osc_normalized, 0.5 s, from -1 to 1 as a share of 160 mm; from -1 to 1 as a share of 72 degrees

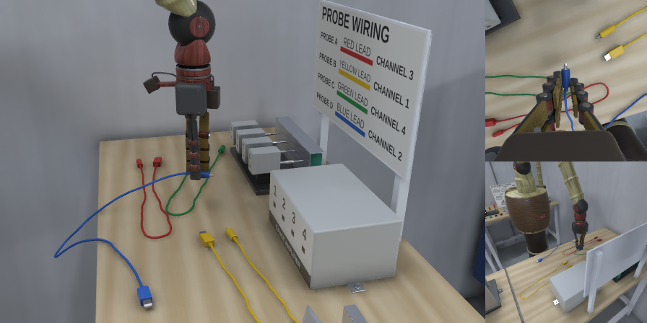R 654 -38 100, -1 -1 -100, -54 -84 1, 12. Camera 324 -892 515, 41 82 -40, 89 -45 0

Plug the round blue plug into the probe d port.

[0.325, 0.376, -0.111, -0.002, 0.001, 0.238, 1.00]
